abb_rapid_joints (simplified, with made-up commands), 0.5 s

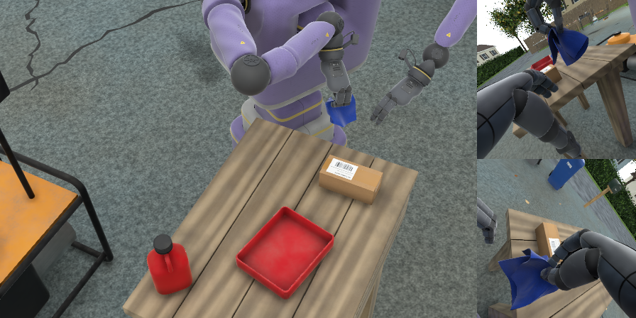R joints 97 23 -97 133 61 -109 121, 378 -100 969, -8 -9 -99, 96 -29 -5, 2, tips 26 29 106, 26 47 106, 7 47 106. L joints 102 34 -133 109 10 7 84, 410 54 867, -15 -32 -94, -33 91 -26, 83, tips 17 11 104, 26 -92 107, 7 -92 107. Torso joints 329. Camera 1289 -881 2112, -58 30 -75, 52 85 -6
T_ROB_R: MoveAbsJ [96.9,23.3,-96.7,133.0,61.0,-109.3,121.1], v10, fine, tool0;
T_ROB_R: g_MoveTo 1.8;
T_ROB_R: Set_thumb [25.6,29.3,106.0];
T_ROB_R: Set_index [26.3,46.7,105.6];
T_ROB_R: Set_middle [7.2,46.7,105.6];
T_ROB_L: MoveAbsJ [102.3,34.0,-132.8,108.6,9.7,6.9,83.7], v10, fine, tool0;
T_ROB_L: g_MoveTo 82.6;
T_ROB_L: Set_thumb [16.8,10.8,104.2];
T_ROB_L: Set_index [26.3,-91.8,106.5];
T_ROB_L: Set_middle [7.2,-91.8,106.5];
Set_torso [329.0];

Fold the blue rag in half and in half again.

T_ROB_R: MoveAbsJ [101.6,14.3,-105.1,129.7,62.7,-112.9,138.4], v80, fine, tool0;
T_ROB_R: g_MoveTo 0.0;
T_ROB_R: Set_thumb [26.6,34.1,104.4];
T_ROB_R: Set_index [26.3,44.6,104.7];
T_ROB_R: Set_middle [7.2,44.6,104.7];
T_ROB_L: MoveAbsJ [102.1,34.0,-132.8,108.5,9.7,6.9,83.6], v10, fine, tool0;
Set_torso [330.2];
